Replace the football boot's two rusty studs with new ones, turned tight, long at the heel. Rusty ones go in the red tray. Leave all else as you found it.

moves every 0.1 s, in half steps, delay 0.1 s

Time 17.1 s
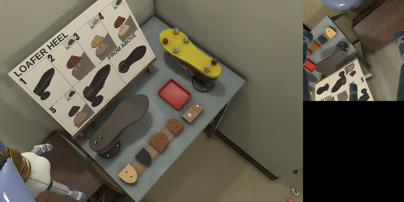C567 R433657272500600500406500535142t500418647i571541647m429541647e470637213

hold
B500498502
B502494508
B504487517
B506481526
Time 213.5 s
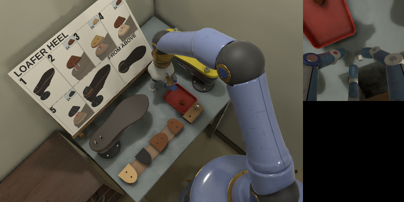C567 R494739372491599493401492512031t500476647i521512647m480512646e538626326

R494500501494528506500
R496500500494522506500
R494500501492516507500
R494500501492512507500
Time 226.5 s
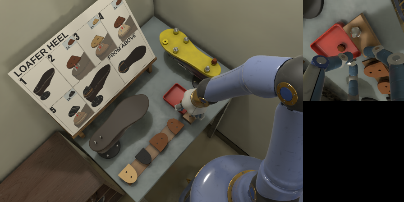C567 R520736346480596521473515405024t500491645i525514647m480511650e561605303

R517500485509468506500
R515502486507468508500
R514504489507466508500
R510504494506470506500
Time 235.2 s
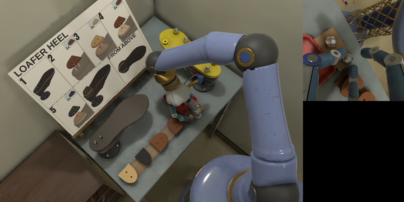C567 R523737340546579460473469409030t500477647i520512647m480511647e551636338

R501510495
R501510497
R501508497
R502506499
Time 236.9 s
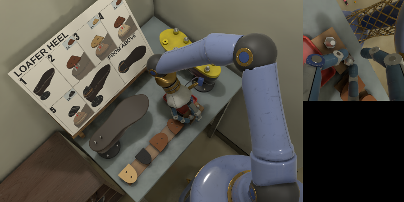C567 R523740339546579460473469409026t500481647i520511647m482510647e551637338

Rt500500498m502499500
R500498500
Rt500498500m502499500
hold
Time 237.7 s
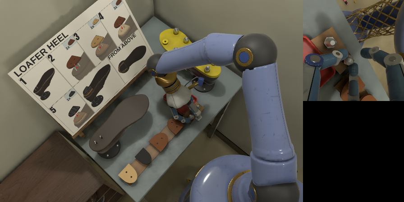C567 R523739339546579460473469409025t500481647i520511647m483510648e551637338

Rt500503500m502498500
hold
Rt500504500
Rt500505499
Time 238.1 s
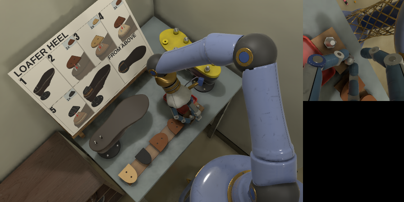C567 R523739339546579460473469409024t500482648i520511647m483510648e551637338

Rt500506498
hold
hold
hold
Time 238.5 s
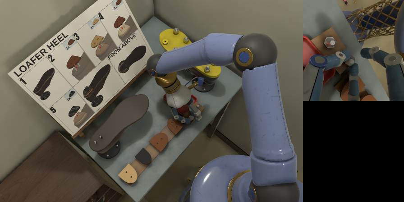C567 R523739339546579460473469409023t500485647i520511647m482511649e551637338

hold
R500496500501502502500
R500492500504504502500
R498488501505504504500
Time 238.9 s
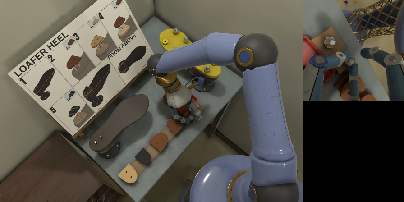C567 R523739339545579460472469409023t500486647i520511647m482511649e551637338

R497486502505504504500
R497484502506506506500
R497482502507508508500
R496480505510510508500
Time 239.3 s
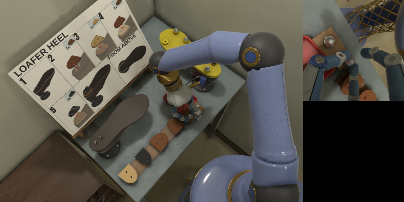C567 R522736339540583462469473409023t500486647i520511647m482511649e554632335

R494478509511510510500
R493474516511510510500
R493474519511510510500
R493472519511512510500
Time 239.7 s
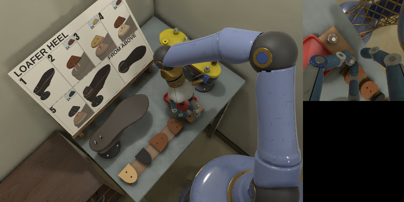C567 R521731342532588466465478409023t500486647i520511647m482511649e557626331

R491472520511512510500
R491472520511510510500
R491474520511510510500
R492472517510510508500
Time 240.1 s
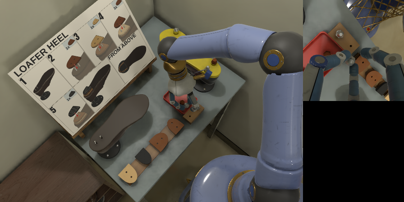C567 R518725347523593471459482411023t500486647i520511647m482511649e561621327

R492470517510510508500
R488468519510508508500
R488468519510508508500
R486468520510510508500
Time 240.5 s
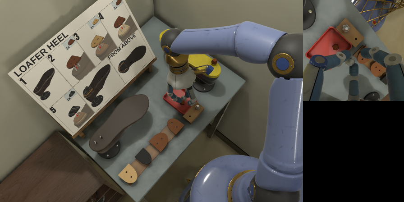C567 R516719351516596476454486412023t500486647i520511647m482511649e562618323

R486468523510510508500
R486468523510508508500
R486468523510508508500
R486470523508510509500
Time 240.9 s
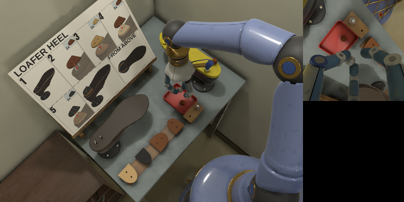C567 R513712355508598482449489415023t500486647i520511647m482511649e563615319

R488472526508510509500
R489474528510508508500
R489476528510508508500
R488480531510508508500
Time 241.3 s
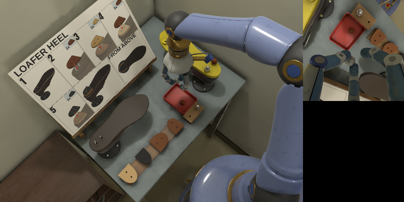C567 R510707360502599488445491417023t500486647i520511647m482511649e564613317

R489484532509506506500
R490484537506506506500
R489482540505506504500
R489484544505506504500
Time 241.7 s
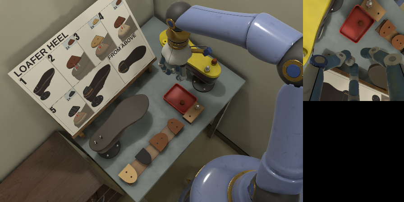C567 R508703369497600493441492420023t500486647i520511647m482511649e564614319

R489486544506504506500
R490490546506504506500
R491494547507504503500
R491498547504504502500
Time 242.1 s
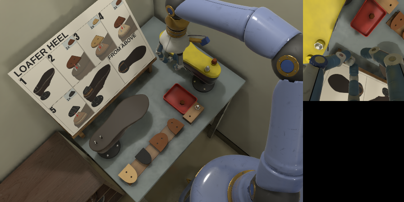C567 R506701379494600497439493421023t500486647i520511647m482511649e563617323

R492500549504502502500
R492502552
R489504551
R490506553
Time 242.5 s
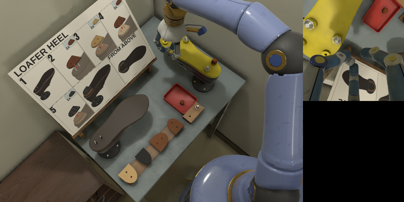C567 R504701388493600498438494422023t500486647i520511647m482511649e561622327

R491506550
R494504544
R496504535
R498508527
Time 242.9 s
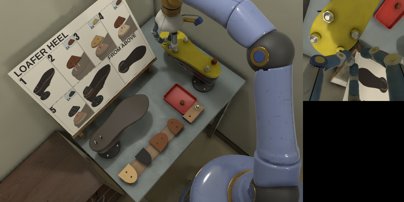C567 R502702399493600498438494422023t500486647i520511647m482511649e556631335

R497510518
R498514513
R499516510
R500520507
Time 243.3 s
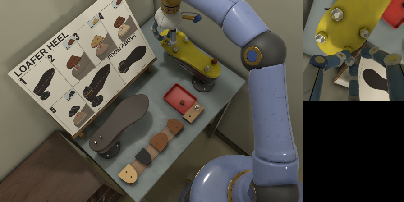C567 R502705402493600498438494422023t500486647i520511647m482511649e554634337

R500520504
R499514503
hold
hold
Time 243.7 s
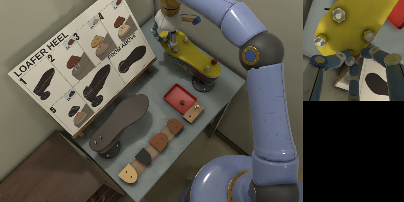C567 R502708403493600498438494422023t500486647i520511647m482511649e554636338

hold
R502500499
R503502501
R504504502
R501506502
R500506500
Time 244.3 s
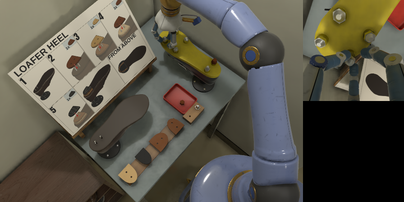C567 R502709403493600498438494422023t500486647i520511647m482511649e554636338

R499506498
R500504500
R500502500
R500502500
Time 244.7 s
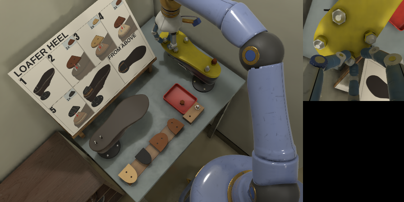C567 R502710403493600498438494422023t500486647i520511647m482511649e554636338

R500504500
hold
hold
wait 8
R500500500500504500500
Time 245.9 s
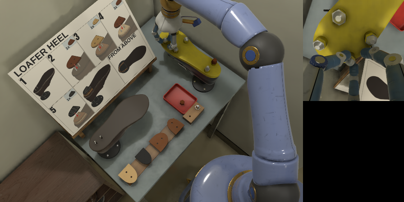C567 R502711403493600498438494422022t500486647i520511647m482511649e554636338

R499500498500512500500
R499500498500522500500
R496500498500532500500
R496500498500536500500
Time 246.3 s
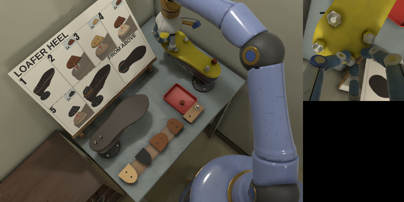C567 R502711403492600499427494432023t500486647i520511647m483512649e554635338

R496500498500538500500
R497500499500538500500
R497500499500538500500
R497500499500538500500
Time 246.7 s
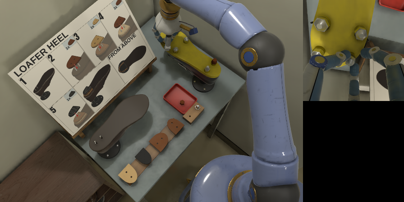C567 R501711402492600502411494454023t500486647i520511647m483512649e553633336

R496500498500538500500
R495500499500538500500
R496500500500538500500
R496500500500538500500
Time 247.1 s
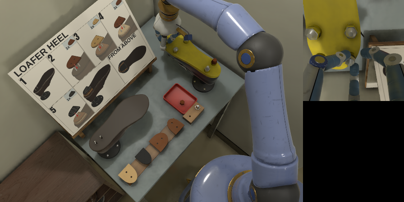C567 R501711402493600504402494480023t500485647i520511647m483512649e551632334

R496500500500538500500
R496502500500538500500t500499500
R496500500500538500500t500498499
R497500502500538500500
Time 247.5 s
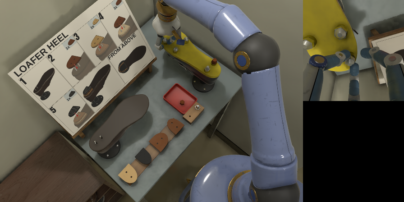C567 R500711402495600505400494508023t500484647i520511647m484512648e548631333

R497500502500538500500
R498500501500540500500t500502499
R498500501500540500500t500504499
R498500501500538500500
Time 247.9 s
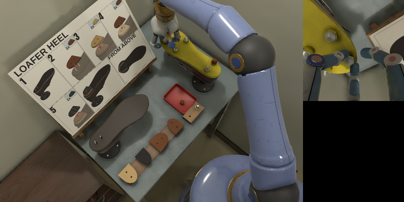C567 R499711403496600506407494536023t500484646i520511647m485512648e546630332

R499500503500538500500
R499500503500538500500
R498502501500538500500
R497500502500538500500
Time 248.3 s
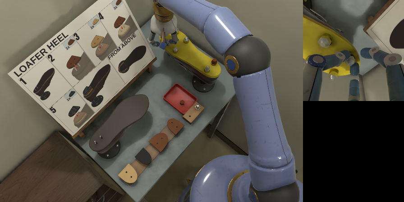C567 R499711403498600507418494557022t500485646i520511647m485511648e544630332

R498500504500538500500
R498500504500538500500
R499502503500538500500t500500501
R497502502500538500500
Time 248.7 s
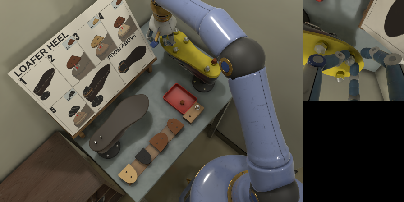C567 R499711404500600507440494579022t500484646i520511647m485511648e540631331

R498502504500538500500
R499500503502538499500t500502500
R499500503500538500500t500503499
R499500503500538500500t500504498
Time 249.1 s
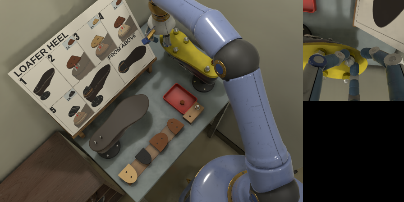C567 R499711404502600507464494593022t500484648i520511647m485511648e538632331

R499502503500538500500
R499500503500538500500
R500500504500538500500
R500500504500538500500
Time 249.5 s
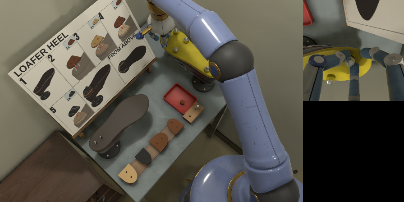C567 R499711405504600506491494599022t500484647i520511647m485511648e535634331

R500500504500538500500
R500500504500538500500
R502502503500538500500
R501502502502530499500
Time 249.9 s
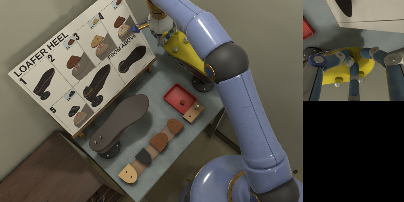C567 R499711405505600505515494599022t500484647i520511647m485511648e534636332

hold
R500500500500504500500
hold
hold
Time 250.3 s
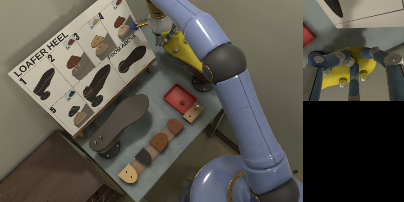C567 R499711405506600505525494597022t500485647i520511647m485511648e533636332

Rt500500499m500499500
Rt500499500m501500500
Ri501501500m499500500
Rt500499500i502501500m498501500
Rt500498500i503502500m497501500
Rt500497500i503502500m497501500
Rt500493500i504502500m495502499
Ri502501500m496501499
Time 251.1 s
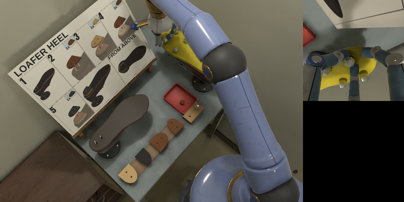C567 R499712405506600505525494597029t500481647i523513647m482513648e533636332

Ri499499500m498500499
Ri497498500m499499499
R502500499498500501500
R507500496496500505500
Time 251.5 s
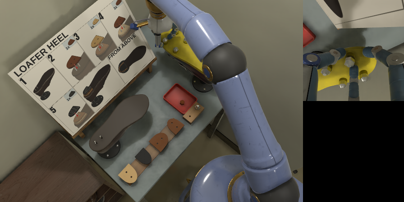C567 R499712405506600505525494597033t500476647i522513647m479513647e533636332

R511500495494500509500
R513500494494500509500
R509500495494488506500
R503498498497466502500
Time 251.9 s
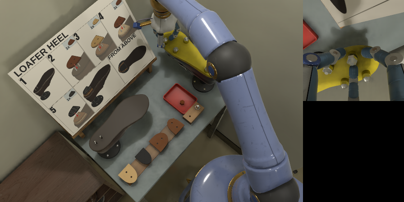C567 R501712404501600501525499597033t500476647i521512647m479512646e536635333

R502498499498436501500
R502498499498408501500
R502498499500392500500
R500500500500384500500
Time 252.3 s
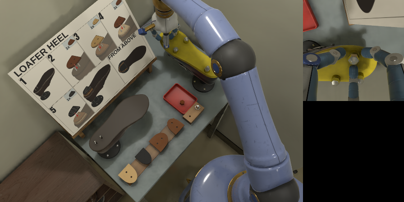C567 R501712404500600499474501596033t500476647i521512647m479512646e539635334

R500500500500384500500
R500500500498386501500
R500500500498384501500
R500500500500384500500
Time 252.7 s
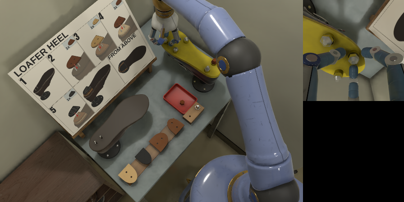C567 R501712404500600500411500545033t500476647i521512647m479512646e542636336

R500500500500384500500
R500498500500384500500
R500500500500384500500e521508511
R500500500501384502500
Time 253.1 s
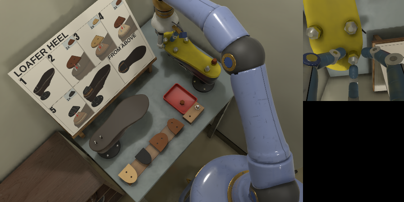C567 R501712404500600500404500473033t500476647i521512647m479512646e544637337

R500500500498384501500
R500500500500384500500
R500500500500396500500
R500500500500418500500
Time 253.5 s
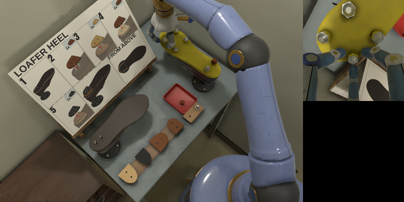C567 R500712404500600500465500407033t500476647i521512647m479512646e548639339

R501500502500450500500
R501500502500478500500
hold
hold
